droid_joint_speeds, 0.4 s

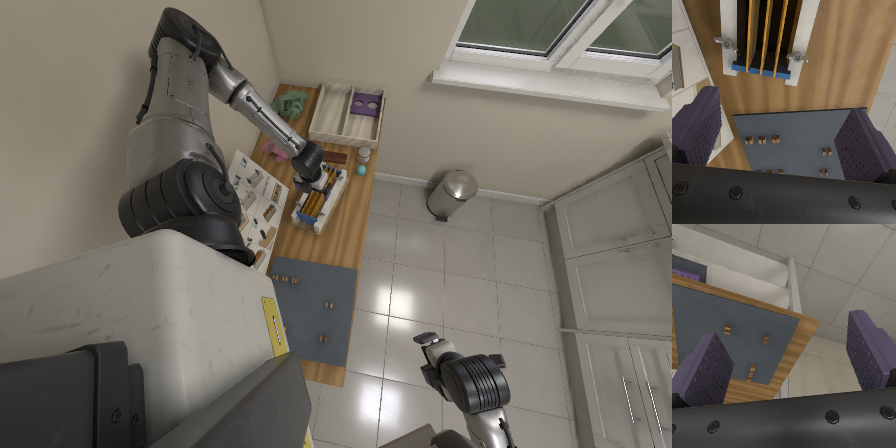R joints 49 39 -77 126 57 -96 81, 357 -130 1190, 0 0 -100, 0 -100 0, 94. L joints 17 89 -68 124 53 -51 -85, 240 450 1117, 1 1 -100, 72 -69 0, 94. Torso joints 763. Base. Head 70 69. Camera 179 52 1807, 12 34 -93, 94 -34 0

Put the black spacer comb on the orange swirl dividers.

done
